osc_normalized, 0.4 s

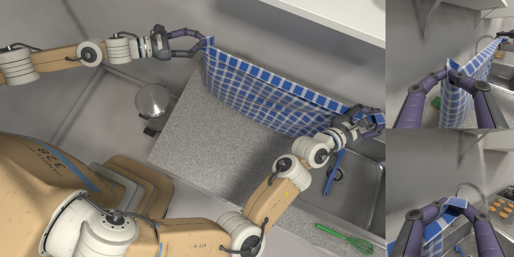R 572 -743 1312, 79 -61 -11, -61 -79 0, 0, tips 0 -8 146, 0 5 145. L 573 -217 1309, 61 -79 -12, -79 -61 0, 0, tips 0 5 146, 0 -11 148. Camera 142 -389 1956, 27 12 -96, 43 -90 1

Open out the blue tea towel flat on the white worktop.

[0.001, 0.002, 0.001, 0.000, 0.000, 0.000, 1.00, 0.000, 0.000, 0.000, 0.000, 0.000, 0.000, 0.001, 0.002, 0.000, 0.000, 0.000, 0.000, 1.00, 0.000, 0.000, 0.000, 0.000, 0.000, 0.000]
